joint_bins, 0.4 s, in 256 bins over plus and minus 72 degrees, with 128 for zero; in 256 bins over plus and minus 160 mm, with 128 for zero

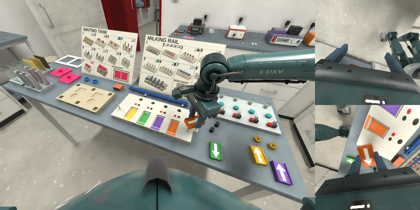R joints 105 41 -107 117 -83 79 -33, 389 -140 113, 0 0 -100, 96 30 0, 39. L joints 94 115 -72 127 -78 108 2, 217 471 206, 0 0 -100, -19 -98 0, 110. Torso joints 404. Base. Head 0 45. Camera 110 0 474, 70 0 -71, 0 -100 0

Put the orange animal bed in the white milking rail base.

125 114 133 117 129 130 79 68 128 128 128 128 128 128 128 255 128 128 128 128 128 128
